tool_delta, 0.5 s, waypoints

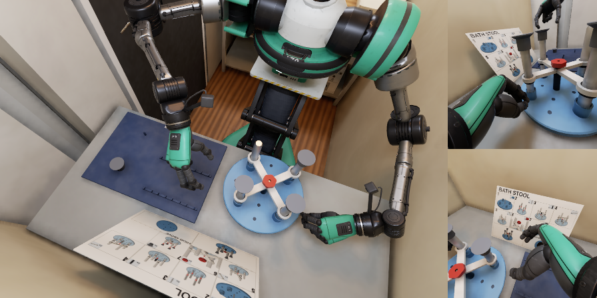R -40 558 217, 49 86 -15, -34 3 -94, 71, tips 15 4 124, 24 90 125, 6 89 125, -10 41 65, -22 39 57. L 276 723 128, -43 83 35, 87 28 41, 0, tips 16 -45 123, 23 -51 125, 6 -48 124, -10 -43 56, -22 -42 51. Base. Camera 804, 2 89 45, 100 -2 0

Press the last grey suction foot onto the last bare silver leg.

R311498482478502539499t500501500i500500500m500500500r500500502l500500502 L500500500t502485493i498509496m499506497r500500500l500500500 B500500500
